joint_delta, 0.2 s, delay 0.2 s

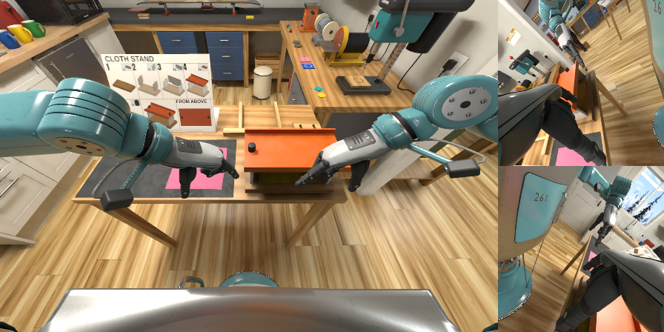R joints 90 69 -78 130 114 -62 -27, 329 -171 196, -11 4 -99, 9 100 4, 71, tips 15 -12 123, 15 105 124, 6 43 75. L joints 95 52 -82 142 78 -62 28, 329 84 199, 0 0 -100, -42 91 0, 71, tips 15 12 123, 16 -105 124, 6 -43 75. Torso joints 310. Base. Head 0 53. Camera 140 1 517, 60 0 -80, 0 -100 0

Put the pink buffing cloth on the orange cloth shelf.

R499500500495502499495501t500500500i501500500m500500500 L500497499495500500498499t500500500i500500500m500500500 B444533500
